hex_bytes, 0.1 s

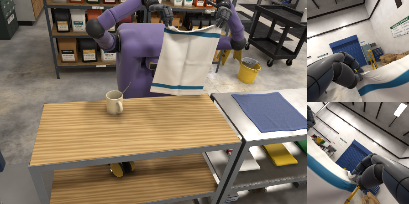R 92 333 1076, 34 76 -56, 34 -65 -68, 0, tips 17 38 103, 26 47 106, 7 47 106. L 342 335 1130, -29 76 -57, -23 53 82, 0, tips 17 -37 103, 26 -47 105, 7 -47 105. Camera 1743, 5 59 81, 100 -8 0

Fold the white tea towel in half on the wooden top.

7F68048278017F880AFFF8008008008008008008008008007EF7E77FC8037F87F4FFF800800800800800800800800800
